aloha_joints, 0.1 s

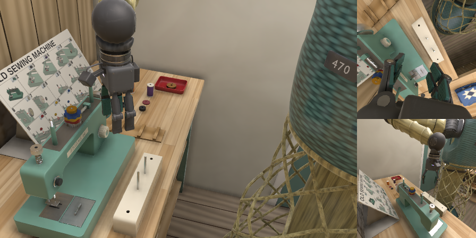R joints 117 73 39 139 75 69 64, 453 -330 254, 0 -1 -100, -1 100 -1, 66. Torso joints 834. Base. Camera 634 264 694, -41 -70 -58, -89 45 9
[2.038, 1.283, 0.684, 2.427, 1.315, 1.198, 1.124, 0.59, 0.834, 0.000, 0.000, 0.000]

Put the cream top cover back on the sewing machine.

[1.993, 1.261, 0.676, 2.433, 1.269, 1.159, 1.013, 0.63, 0.838, 0.000, 0.000, 0.000]
